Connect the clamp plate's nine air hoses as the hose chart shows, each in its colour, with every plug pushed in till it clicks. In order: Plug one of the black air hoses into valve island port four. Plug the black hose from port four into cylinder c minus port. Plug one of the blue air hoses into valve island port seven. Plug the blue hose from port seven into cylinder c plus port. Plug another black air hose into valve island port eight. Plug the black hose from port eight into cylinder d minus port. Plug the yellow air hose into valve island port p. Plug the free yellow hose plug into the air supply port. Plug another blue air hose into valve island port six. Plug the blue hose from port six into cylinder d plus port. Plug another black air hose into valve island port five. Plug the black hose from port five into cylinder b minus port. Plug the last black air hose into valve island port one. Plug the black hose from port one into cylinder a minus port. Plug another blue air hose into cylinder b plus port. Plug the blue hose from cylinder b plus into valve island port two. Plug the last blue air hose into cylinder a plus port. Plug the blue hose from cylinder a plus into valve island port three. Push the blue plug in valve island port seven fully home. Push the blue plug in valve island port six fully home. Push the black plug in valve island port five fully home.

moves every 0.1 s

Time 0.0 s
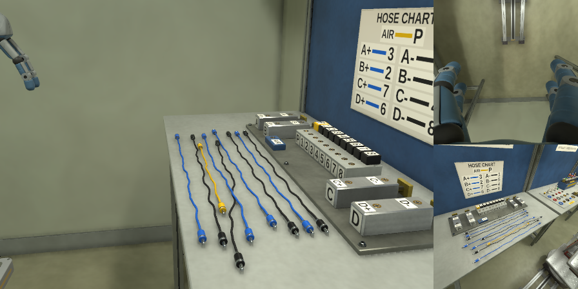C518 R383534452500600499401500485126t518426647i518574647m482574647r482426647e369456361

hold
B503500498
B510500494
B521500489
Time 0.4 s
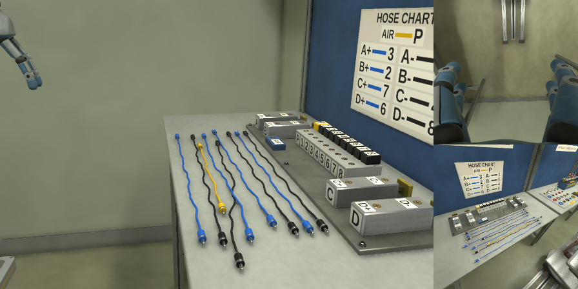C518 R384534455500600499401500486126t518426647i518574647m482574647r482426647e369456362

B533501483
B543502477
B551502472
B558503468
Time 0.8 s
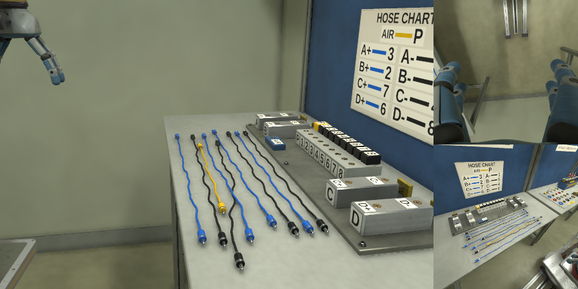C518 R391534473500600499400500493126t518426647i518574647m482574647r482426647e370456379

B563506465
B567508463
B569509463
B569511462
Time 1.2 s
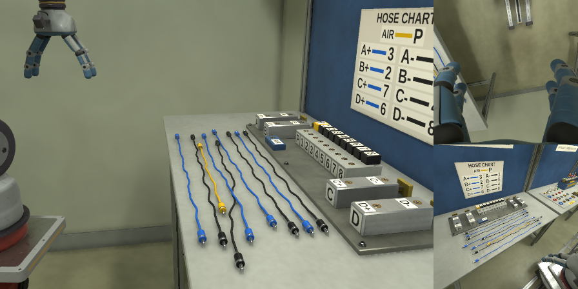C518 R402534499500600499400500504126t518426647i518574647m482574647r482426647e371456408

B566513463
B563514465
B557515468
B550514471
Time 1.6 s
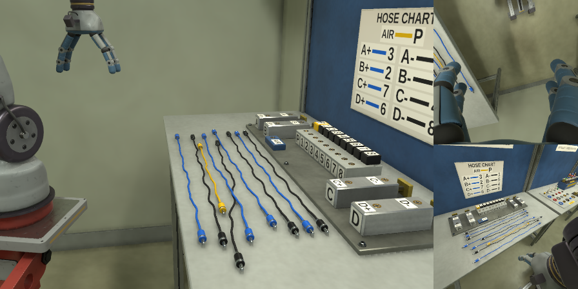C518 R412534521500600499401500514126t518426647i518574647m482574647r482426647e372456435

B542512475
B533511481
B523509487
B513505492
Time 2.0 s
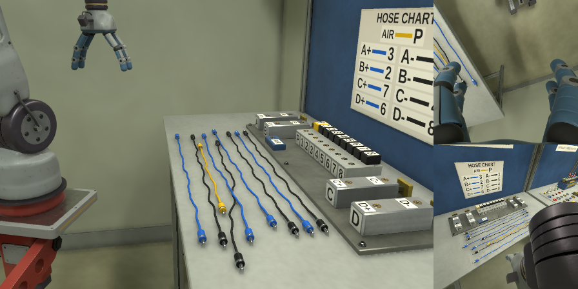C518 R417534532500600499402500519126t518426647i518574647m482574647r482426647e373456450

hold
hold
hold
hold
hold
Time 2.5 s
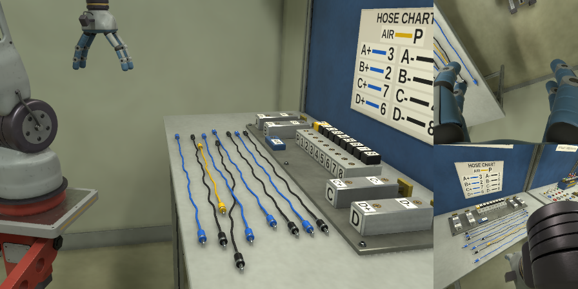C518 R417534532500600499402500519126t518426647i518574647m482574647r482426647e373456451

R515505507498502501500t500503500i500497500m500497500r500503500
R531510514496503503500t500506500i500494500m500494500r500506500
R546516522495503504500t500509500i500491500m500491500r500509500
R553518524495502504500t500510500i500490500m500490500r500510500
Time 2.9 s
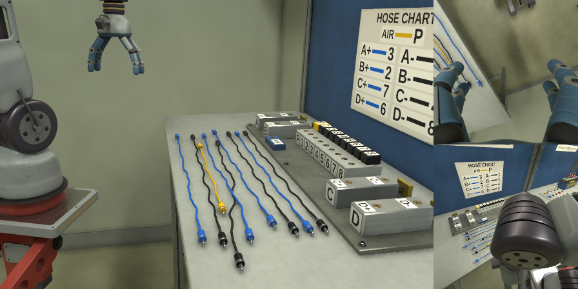C518 R428538537496600495403497523119t518432647i518567647m482567647r482433647e379454464

R558521526496500503500t500509500i500489500m500489500r500511500
R558520526497497503500t500507500i500489500m500489500r500511500
R558519526499495502500t500505500i500489500m500489500r500511500
R558520526500494501500t500505500i500489500m500489500r500511500
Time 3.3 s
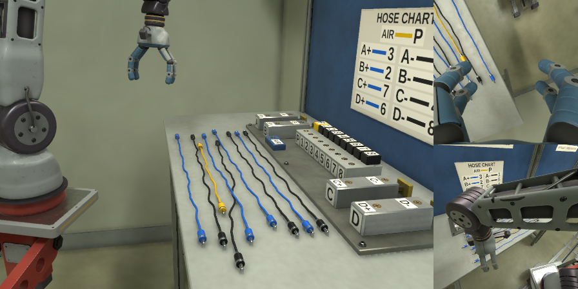C518 R452546548491599490402493520095t518443647i518554647m482554647r482446647e398456487

R558519526501493500500t500506500i500489500m500489500r500511500
R558520527502492500500t500508500i500489500m500489500r500511500
R558519526503492499500t500508500i500489500m500489500r500511500
R557519526504491498500t500509500i500489500m500489500r500511500
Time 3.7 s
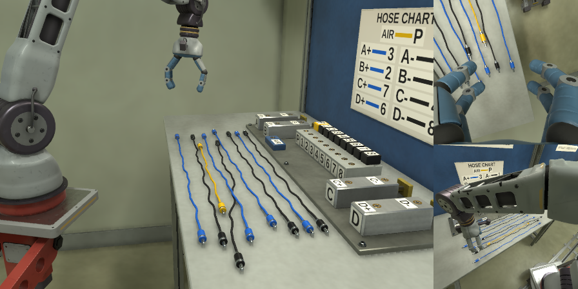C518 R476554559490599491401491509074t518451647i518541647m482541647r482459647e417465502

R557519526504490498500t500509500i500488500m500488500r500512500
R557519526504491497500t500509500i500488500m500488500r500512500
R557520526505491496500t500509500i500488500m500488500r500512500
R557520526505491495500t500509500i500488500m500488500r500512500
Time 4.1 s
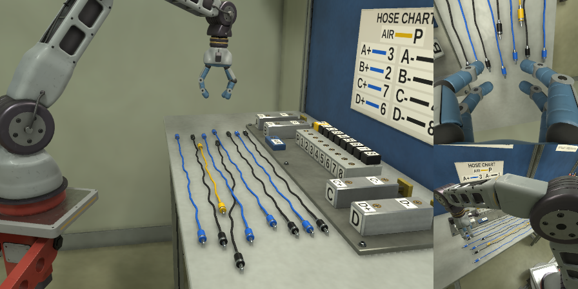C518 R500563570494600495400494496049t518462647i518527647m482527647r482473647e435478513

R555524526505492495500t500510500i500494500m500494500r500506500
R551527524504493495500t500511499i500494499m500494499r500506499
R538529518503495496500t500511499
R525527512501497498500t500505499i500498499m500498499r500502499
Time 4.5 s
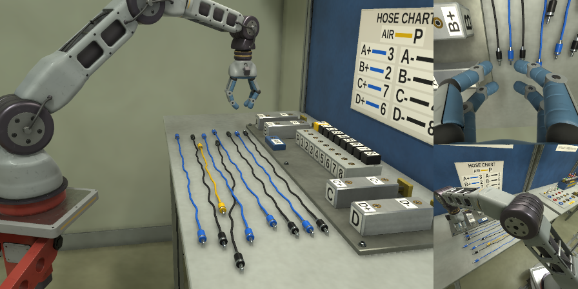C518 R521574579499600499401499486028t518475646i518519646m482519646r482481647e449494522

R512515507t500506499i500489497m500489497r500511497
R504506503t500500501i500499500m500499500r500501500
Rt500503501i500501501m500501501r500499501
Rt500503500i500498500m500498500r500502500
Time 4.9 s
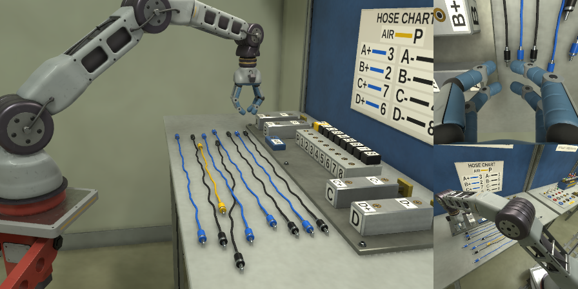C518 R524578581500600500401500485021t518479647i518515646m482516646r482484646e452498523

Rt500512495i500486494m500486494r500514494
Rt500501500i500501500m500501500r500499500
Rt500499501i500506502m500506502r500494502
hold
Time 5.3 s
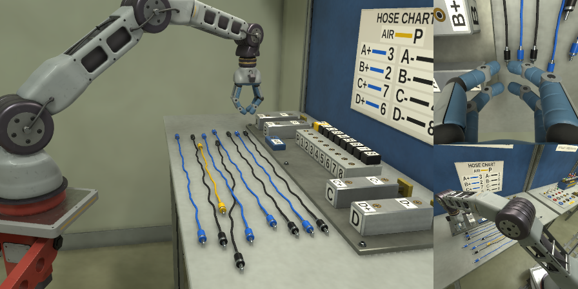C518 R524578581500600500401500485013t518484646i518513645m482513645r482487645e452498523

R500502499
R498512493
R497523486499500500500
R497531483
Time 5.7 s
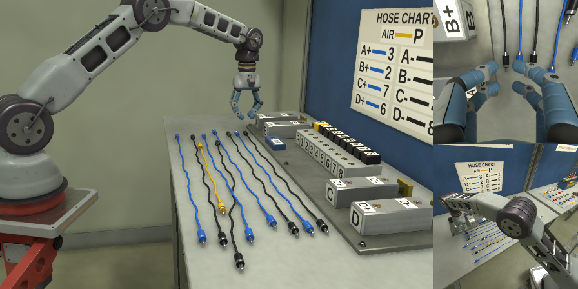C518 R523583578500600499401500485019t518483646i518517647m482517647r482483647e451497522

R497534485499500500500
R498532490
R499526496
R500515499
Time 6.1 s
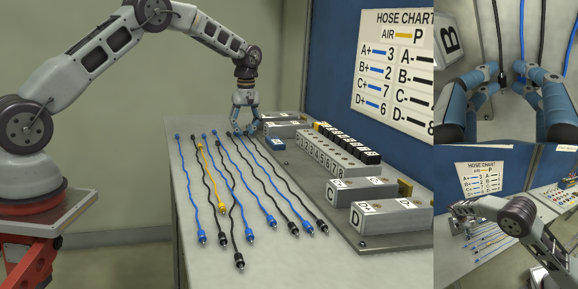C518 R523596573500600499401500484019t518483646i518517647m482517646r482483647e453498522

hold
hold
hold
R500503500i500501500m500501500r500499500
R500504499t500501500i500499500m500499500r500501500
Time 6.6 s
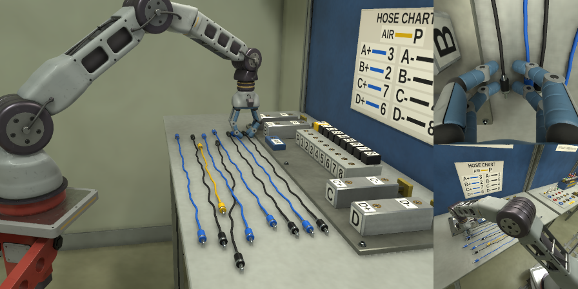C518 R523597573500600499401500484019t518483646i518517646m482517646r482483646e453499522

Rt500505500i500495500m500496500r500504500
Ri500496500
Rt500505500i500496500m500496500r500504500
Rt500505500i500496500m500496500r500504500
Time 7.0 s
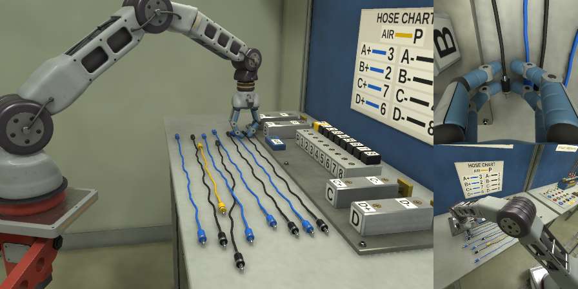C518 R523597573500600499401500484010t518487646i518514646m482514646r482485646e453498522

Rt500505500i500496500m500501500r500499500
R500504500t500505500i500496500
Rt500505500i500496500
Rt500505500i500495500
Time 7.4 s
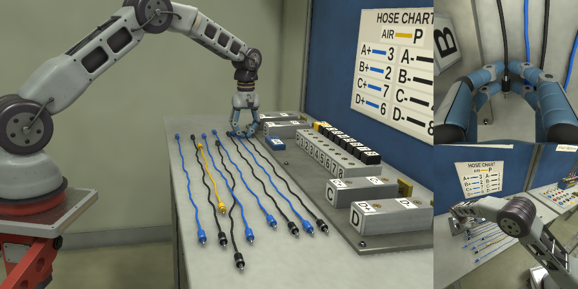C518 R523597573500600499401500484003t518492647i518511647m482515646r482485646e453498522

Rt500505500
Rt500506499i500494499
Rt500503499i500497499
Rt500508497i500490496m500493498r500507498
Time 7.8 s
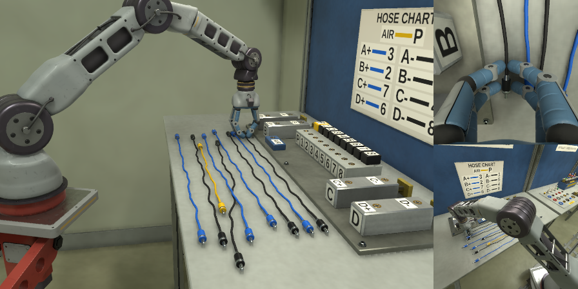C518 R523597573500600498401500484002t518493648i518511648m482515646r482485646e453498522

Rt500512494i500484493m500486495r500514495
Rt500514493i500480491m500484494r500517494
R499504500m500485494r500515494
Rt500514493
hold
R499504500500500500500
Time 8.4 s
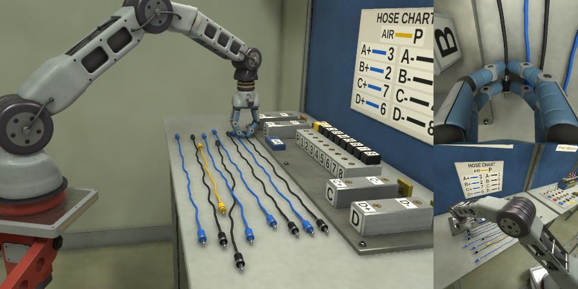C518 R523597573500600498401500484001t518493647i518510647m482513646r482488646e453498522

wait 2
Ri500481491m500486494r500514494
Rt500507495i500488494m500491496r500509496
Rt500497498i500500498m500499499r500500499
Rt500490500i500507500m500505501r500495501
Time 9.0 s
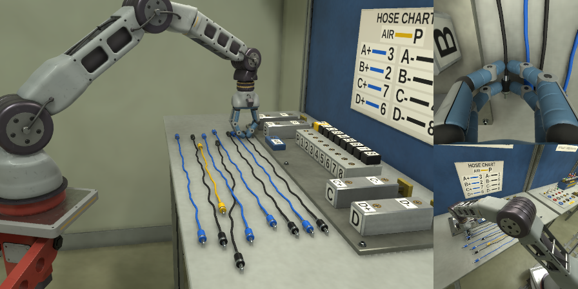C518 R523597573501600498401500484002t518492646i518510646m482513645r482486646e453498522

R500503500t500490500i500509500m500506501r500495501
Rt500490501i500510501m500506502
Rt500492501i500508501m500505502r500496502
Ri500506501m500505502r500496502
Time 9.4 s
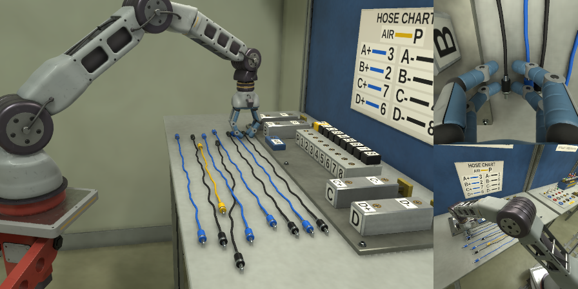C518 R523597573501600499401500484020t518481646i518517646m482516646r482484646e453498522

Ri500505501m500505502r500496502
R500505500t500499500i500501501m500502501r500499501
R500506500t500505498i500493498m500495498r500506498
Rt500510497i500487496m500488496r500512496
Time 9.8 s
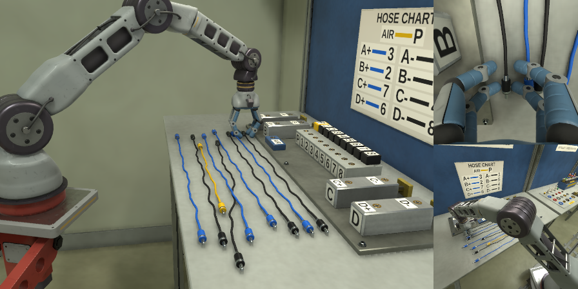C518 R523597573500600499401500484019t518482646i518517645m482515645r482485645e453498522

Rt500512496i500483494m500484494r500516494
Rm500487495r500513495
Rt500505498i500492497m500486495r500514495
Rt500504499i500494498
hold
R500502499i500494498m500486495r500515495
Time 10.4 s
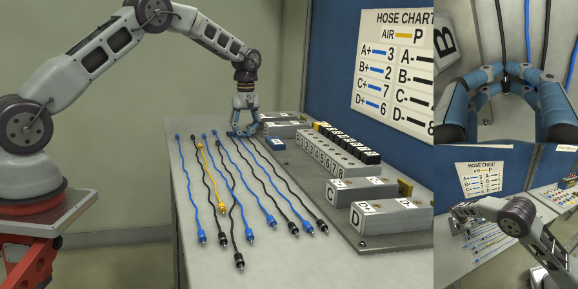C518 R523597573501600499401500484001t518490644i518507643m482513645r482487645e453498522

R500490498500501501500t500505499i500493498
R502476495502504501500m500485495
R505464492507514503500r500516494
R506462488513523506500t500506498i500492497m500484494r500517494
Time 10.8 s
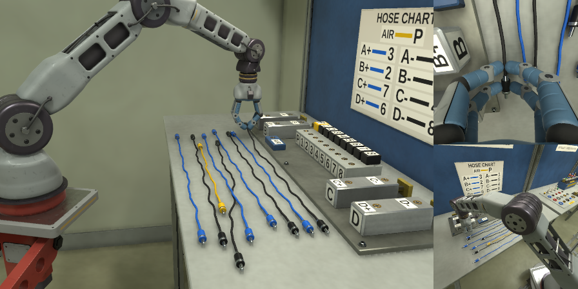C518 R524587571498600506400498498001t518490645i518507644m482513646r482487646e452495518

R508466485516528509500i500491496m500483493
R509471482515529510500t500507497
R510478479514529512500r500518492
R511480477514529512500
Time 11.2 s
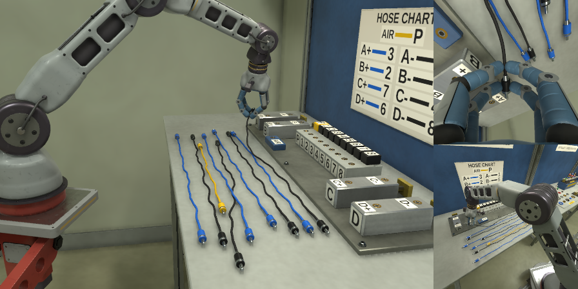C518 R527576564491595530409480537001t518490645i518507644m482512646r482487647e453488506

R512487476514529514500r500518492
R512490476514529515500
R512494475514528516500
R512495475513528516500
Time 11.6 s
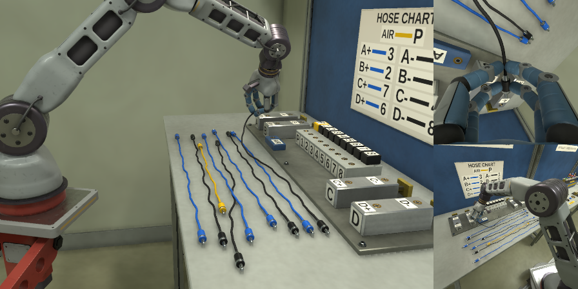C518 R532571554489584552438453563001t518490645i518507644m482512646r482487647e455486495

R512497476513527517500i500491496
R511498477513526517500
R510499477513526518500
R510498477514526519500
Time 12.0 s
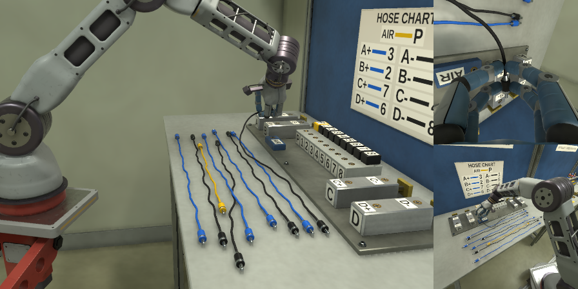C518 R537570546493570571480430568000t518490645i518507644m482512646r482487647e457485486

R511498477514526519500
R510499477514525519500
R509499478515525519500
R510499478515524520500
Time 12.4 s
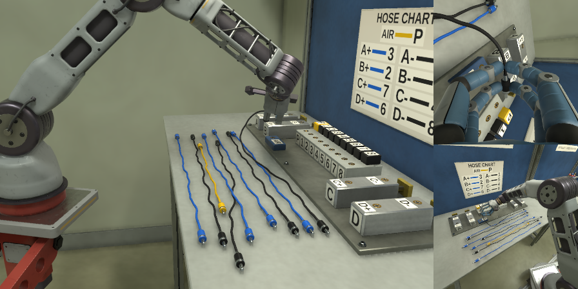C518 R541569537505553584525417551000t518490645i518507644m482512646r482487647e459485477

R510498478515524520500
R510499477516524520500
R509498477516523519500
R510498477517523519500
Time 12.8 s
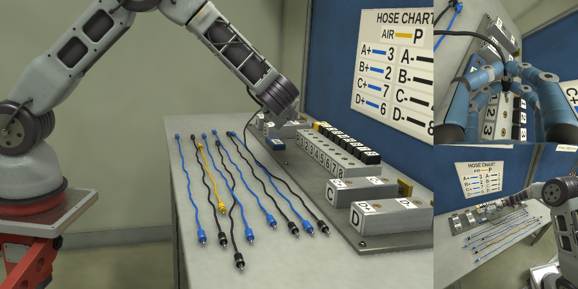C518 R546568527522537590560422517000t518490645i518507644m482512646r482487647e459485471

R510498477517523519500
R510498476518523519500
R511498476519522519500
R511498475519522519500
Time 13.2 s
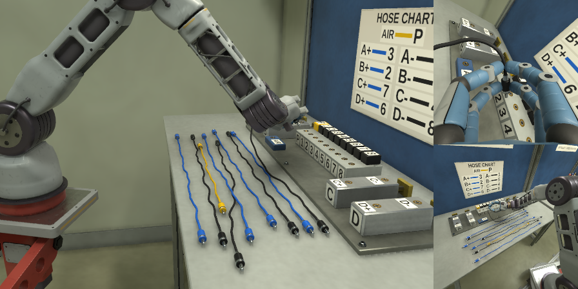C518 R551566517543522587579443476000t518490645i518507644m482512646r482487647e458485466

R512498474520522518500
R513497472521522517500
R516498471521522516500
R521500473522522514500
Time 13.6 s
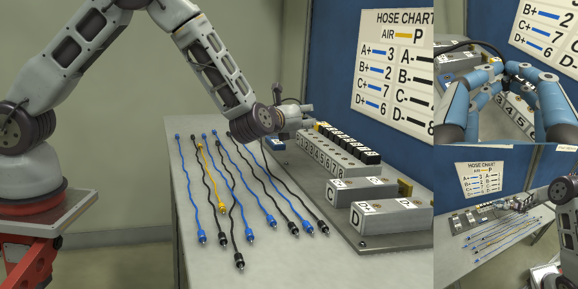C518 R558565505565511575575476438000t518490645i518507644m482512646r482487647e458484463

R530506482522519512500
R535513494520515510500
R530518505512509506500
R521518511
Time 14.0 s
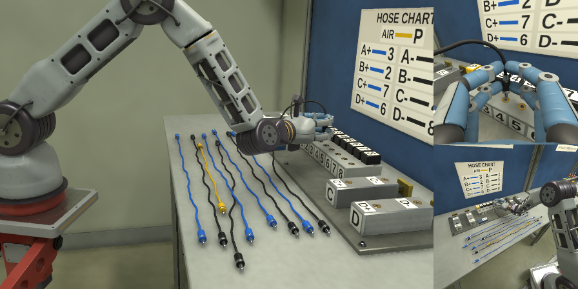C518 R571570503577504564564501423000t518490645i518507644m482512646r482487647e464492465

R511512509
hold
hold
hold
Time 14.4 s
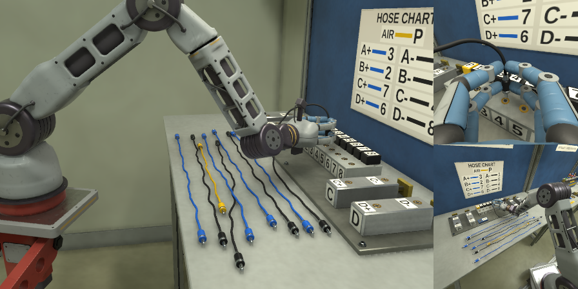C518 R573572505577504563563500423000t518490645i518507644m482512646r482487647e467495467

hold
hold
hold
hold
hold
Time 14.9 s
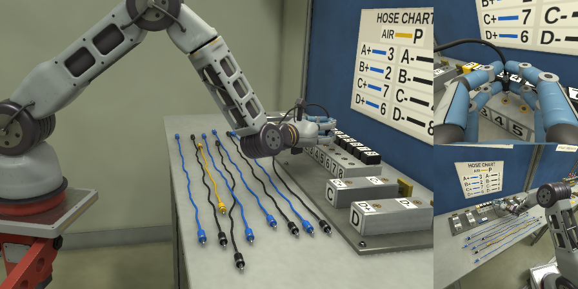C518 R573572505577504563563500423000t518490645i518507644m482512646r482487647e467495467

R499502500499500501500
R498503501498500502500
R498504501
R500504501499500501500
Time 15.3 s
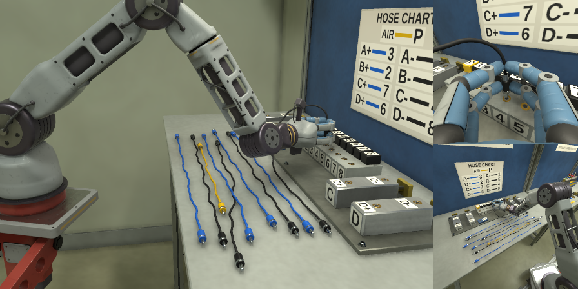C518 R572573505577506563563500423000t518490645i518507644m482512646r482487647e467494467

R501505500
R501503501
R500504500
R499503500
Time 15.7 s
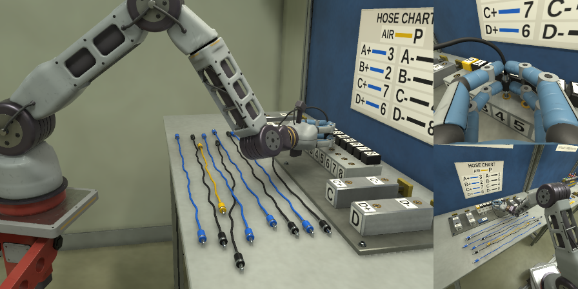C518 R572575505577507563563500423000t518490645i518507644m482512646r482487646e467495467

hold
R500501500
hold
hold
R500502500
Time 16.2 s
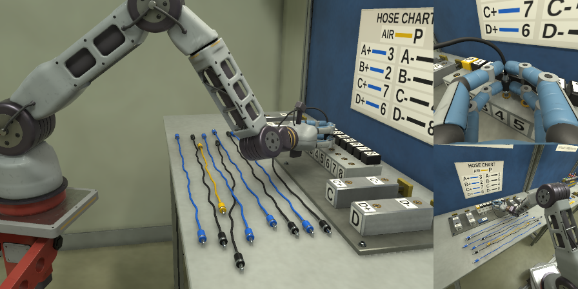C518 R572575505577507563563500423000t518490645i518507644m482512646r482487646e468495467

R499503499
R499505499
R499507500
R500506500
